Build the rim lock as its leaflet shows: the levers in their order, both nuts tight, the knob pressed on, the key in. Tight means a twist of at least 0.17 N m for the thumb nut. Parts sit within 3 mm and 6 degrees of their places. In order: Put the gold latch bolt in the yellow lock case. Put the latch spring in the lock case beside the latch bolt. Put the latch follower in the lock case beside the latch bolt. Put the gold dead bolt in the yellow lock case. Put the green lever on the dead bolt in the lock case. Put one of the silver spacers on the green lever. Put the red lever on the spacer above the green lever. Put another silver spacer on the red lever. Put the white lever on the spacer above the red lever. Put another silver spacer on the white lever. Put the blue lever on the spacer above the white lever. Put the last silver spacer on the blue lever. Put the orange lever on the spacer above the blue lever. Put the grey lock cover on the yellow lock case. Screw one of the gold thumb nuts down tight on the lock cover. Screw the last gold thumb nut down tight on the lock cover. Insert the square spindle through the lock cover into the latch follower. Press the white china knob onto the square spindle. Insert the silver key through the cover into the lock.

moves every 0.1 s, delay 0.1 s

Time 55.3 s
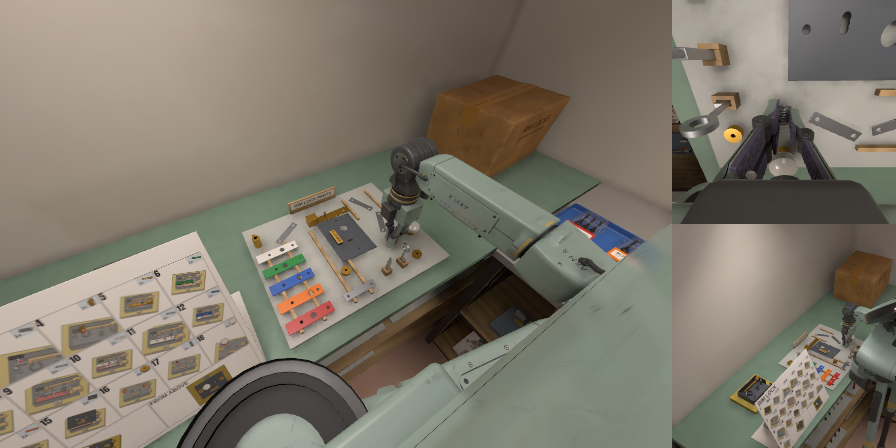C548 R537629352499600500450500587012e577568270 E470548

R499489501
R498487502
R496484503
R496484504
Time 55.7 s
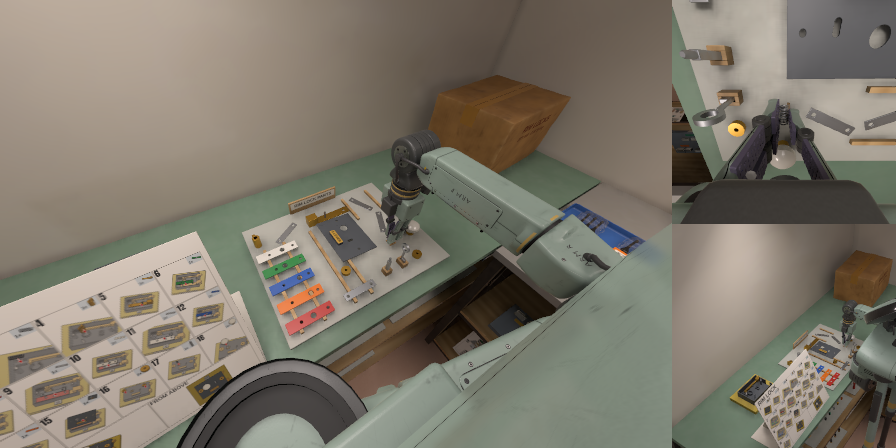C548 R537624353499600500450500587012e576565271 E470548

R497487503e498497505
R498491502
hold
hold
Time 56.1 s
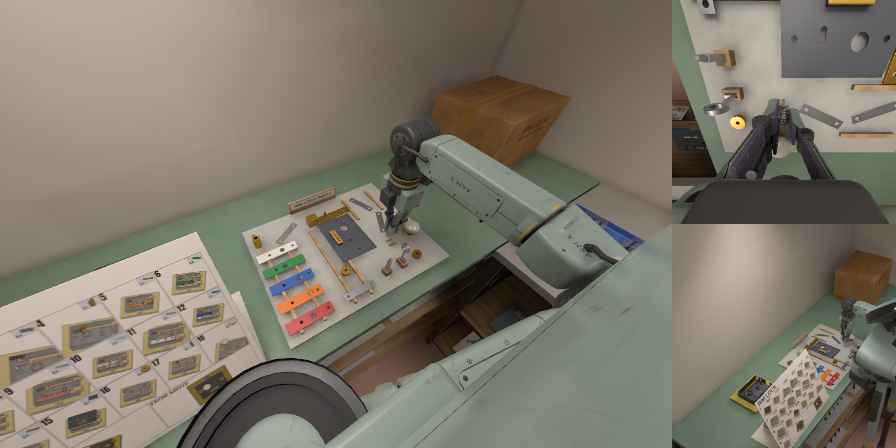C548 R536619354499600500450500587012e575564273 E470548

hold
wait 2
R495497502
R488493505
R478487508
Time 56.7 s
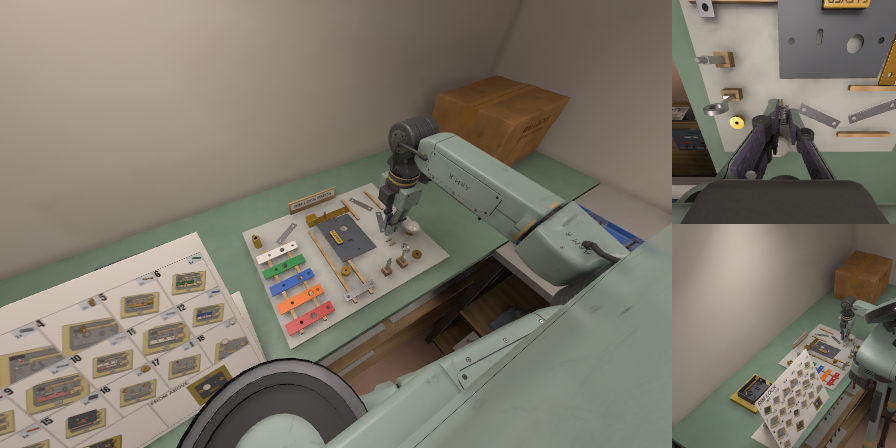C548 R533618355499600500450499587012e575563274 E470548

R469483511
R463483511
R459485509
R456490503
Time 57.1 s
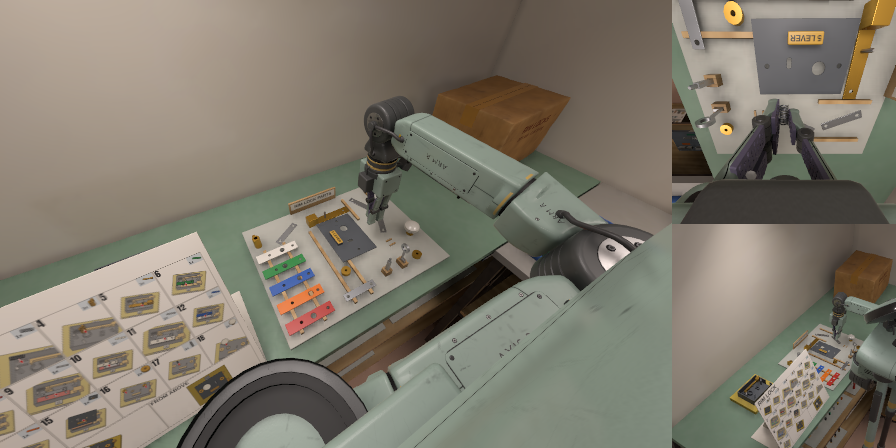C548 R519611359500600500450500587012e569559284 E470548

R454494498
R453498495
R452500494
R452500493
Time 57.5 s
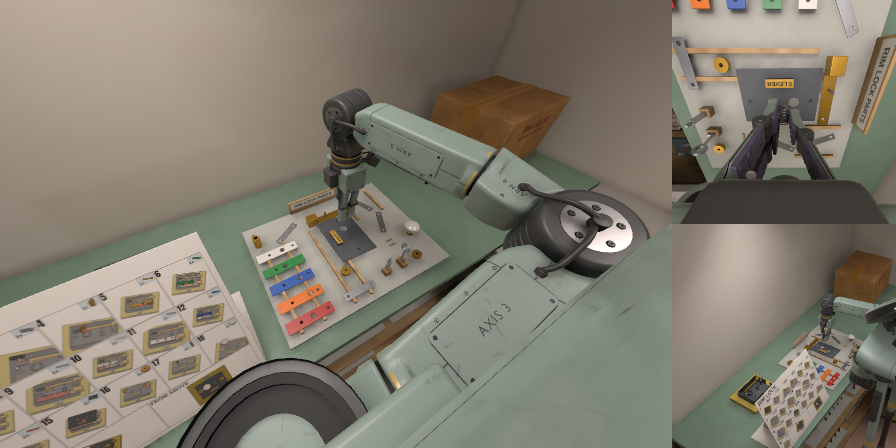C548 R500610357500600500450500587011e563555293 E470548

R452500493
R451500493e478498525
R452500494
R452499494
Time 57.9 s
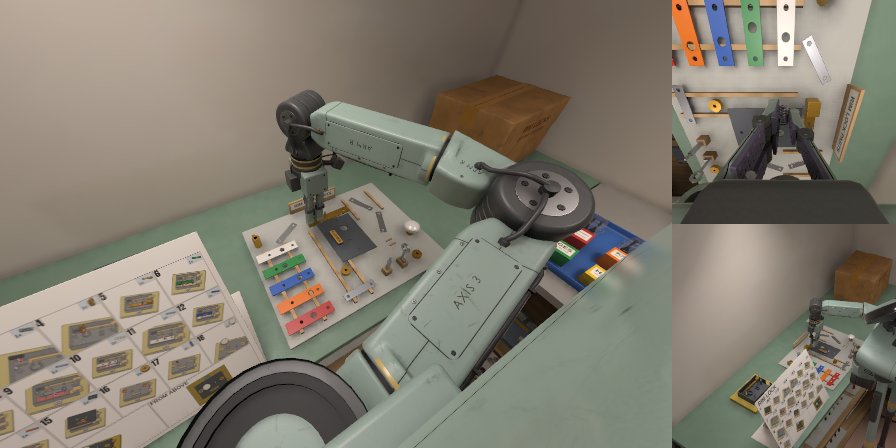C548 R480609355500600500450500587012e554553303 E470548

R452499494
R452500493
R453500494
R454499494
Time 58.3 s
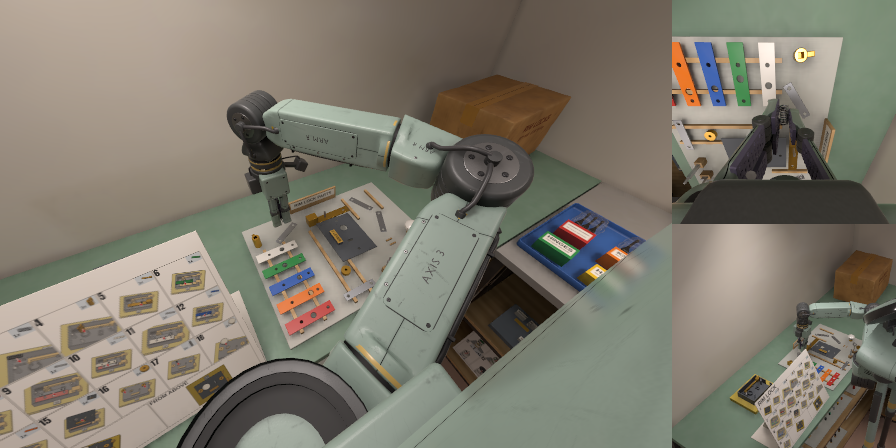C548 R460609352500600500450500587012e541550313 E470548

R453499493e466498522
R453500493
R452500493
R453500492
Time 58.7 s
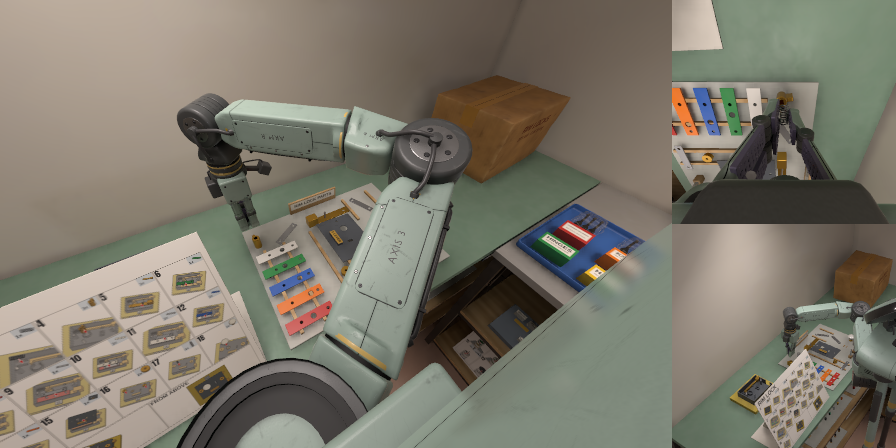C548 R440609349500600500450500587012e527549322 E470548

R453500489
R455500486
R455500485
R455501483500499500500e460501509
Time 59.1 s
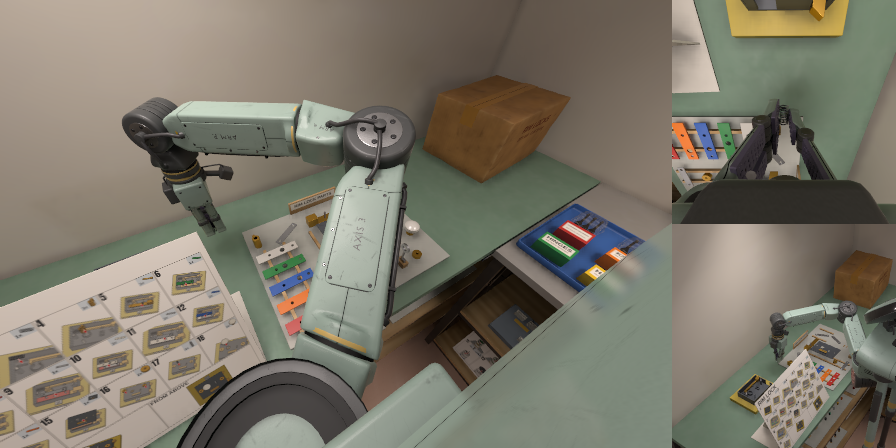C548 R421609344500600500450500587012e510548327 E470548

R456501483
R455501483
R455501484
R456502484
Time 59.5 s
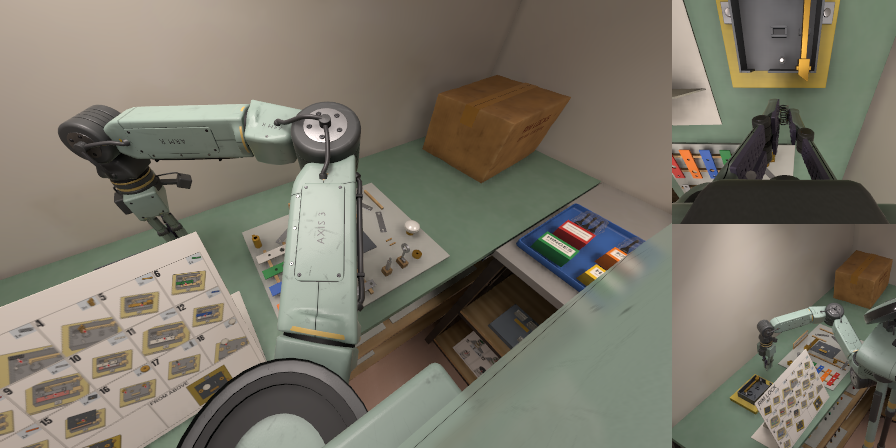C548 R402610337500600500449500586012e492548329 E470548

R456501484
R455501483
R455501483
R455502483
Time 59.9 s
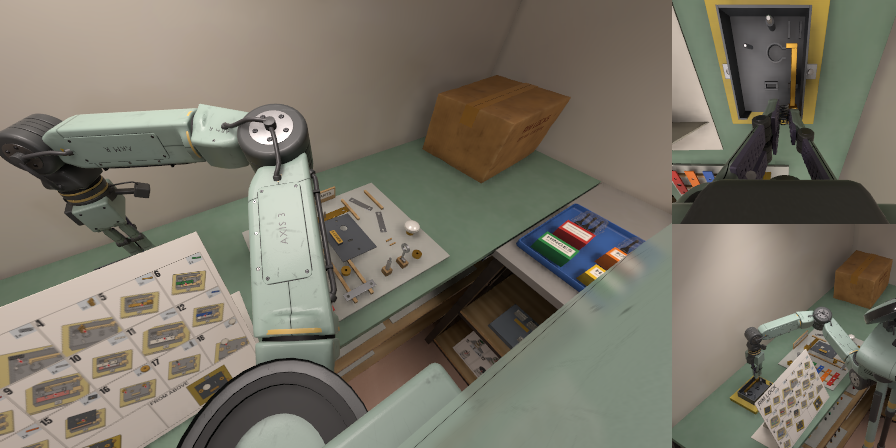C548 R384610330500600500449501586012e474549328 E470548

R457503484
R464504486500499500500
R471506488
R481510492e482510496
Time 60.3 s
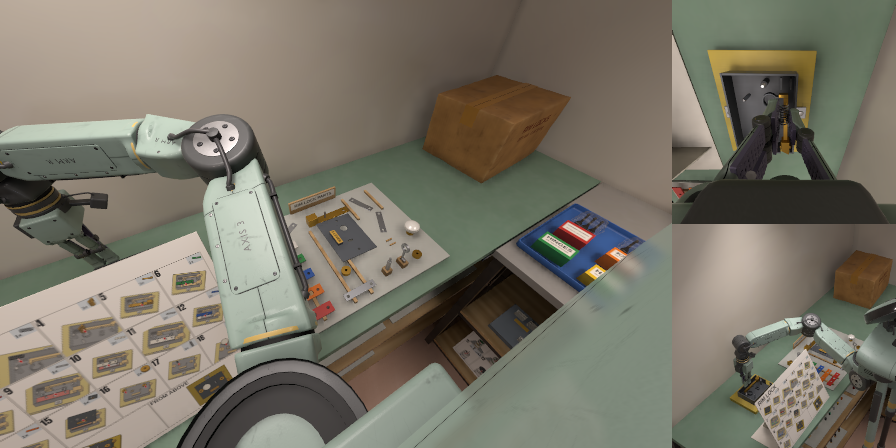C548 R368612324501600499449501586012e458551324 E470548

R488511494
R493509497
R496506498
hold
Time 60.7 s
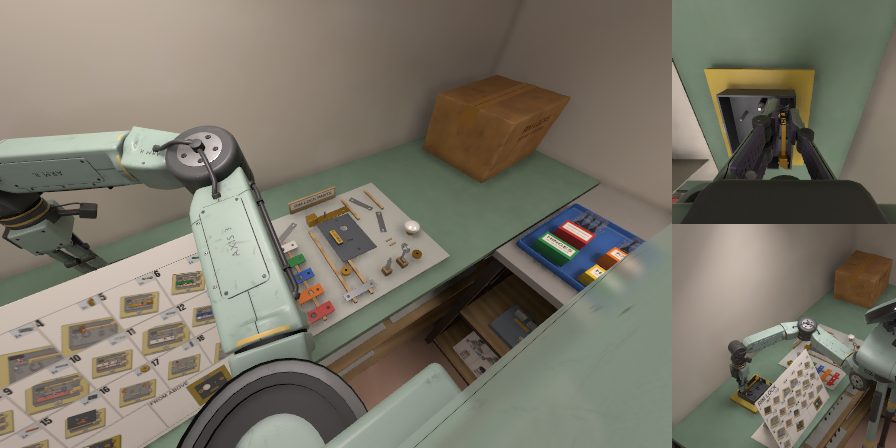C548 R365616322501600500449501586012e455554323 E470548

R500501499500500501500
R500500500
hold
hold
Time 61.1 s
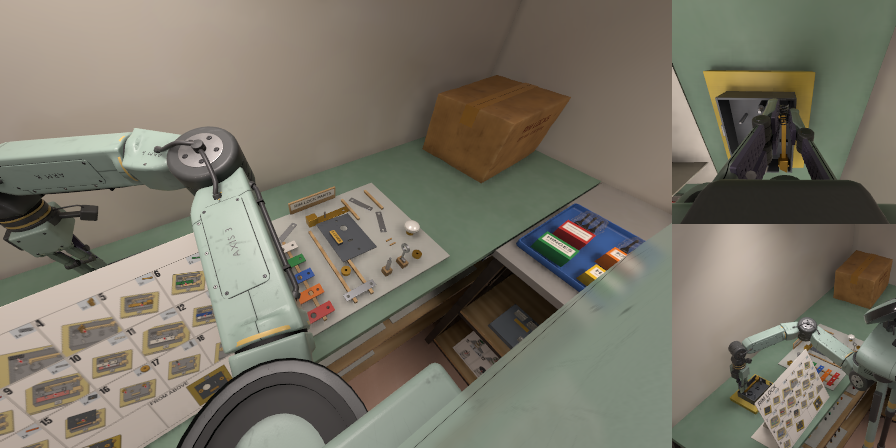C548 R364616322500600500449500586012e455554323 E470548

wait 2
R500501500
R500503500
R501504500
R501504501
